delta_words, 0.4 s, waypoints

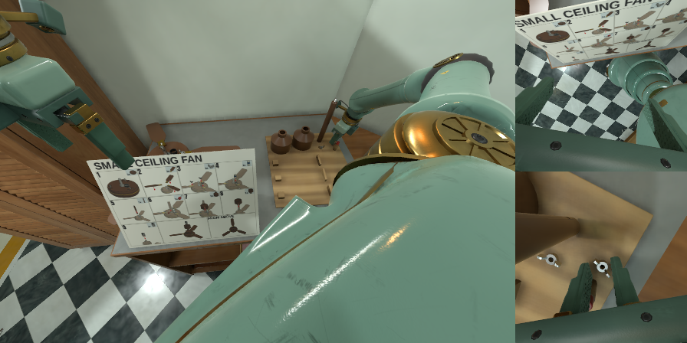R 354 559 579, -10 99 11, 74 0 68, 24. L -248 189 173, 0 100 0, 96 0 -29, 110. Base. Head -46 54. Camera 1397, 0 81 58, 100 0 0

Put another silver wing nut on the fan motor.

R left 1 down 13 away 1 tipaway 0 L right 0 B500500500
